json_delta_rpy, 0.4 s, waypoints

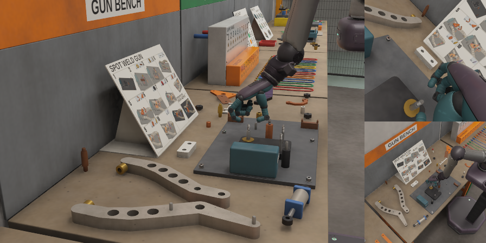R 386 333 83, 1 11 -99, 93 36 5, 29, tips 16 16 107, 16 77 108, 6 44 74, -10 40 65, -21 39 59. Base. Camera 192 1502 487, 31 -90 -32, -95 -32 -1

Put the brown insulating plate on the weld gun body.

{"arm": {"position": {"x": 2.9, "y": -8.0, "z": 17.7}, "grip": 0.32, "thumb": {"thumb_x": 0.0, "thumb_y": -1.0, "thumb_z": 0.0}, "index": {"index_x": -0.1, "index_y": 0.4, "index_z": -0.3}, "middle": {"middle_x": 0.0, "middle_y": 0.0, "middle_z": -0.1}, "little": {"little_x": 0.4, "little_y": 0.5, "little_z": -0.7}}}
